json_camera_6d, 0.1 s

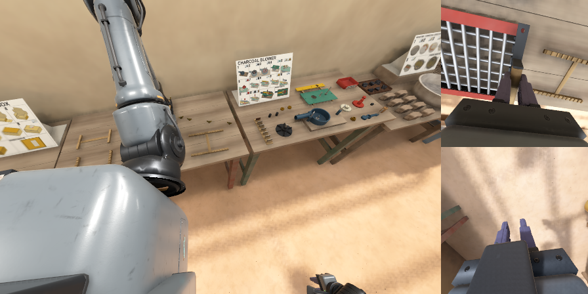R 404 582 621, 0 53 85, 9 84 -53, 24. L -272 -73 829, -1 53 85, 96 -22 15, 19. Base. Head 85 58. Camera 1606, 0 -53 -85
{"right": {"position": [0.404, 0.582, 0.621], "rotation": [0.996, -0.077, 0.045, 0.089, 0.842, -0.533], "gripper": 0.024}, "left": {"position": [-0.272, -0.073, 0.829], "rotation": [-0.263, -0.818, 0.512, 0.965, -0.217, 0.148], "gripper": 0.019}, "base": [0.000, 0.000, 0.000], "head": [1.482, 1.011]}

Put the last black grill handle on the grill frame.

{"right": {"position": [0.404, 0.581, 0.621], "rotation": [0.996, -0.077, 0.045, 0.089, 0.842, -0.533], "gripper": 0.024}, "left": {"position": [-0.275, -0.066, 0.835], "rotation": [-0.261, -0.818, 0.512, 0.965, -0.216, 0.147], "gripper": 0.000}, "base": [0.000, 0.000, 0.000], "head": [1.481, 1.011]}
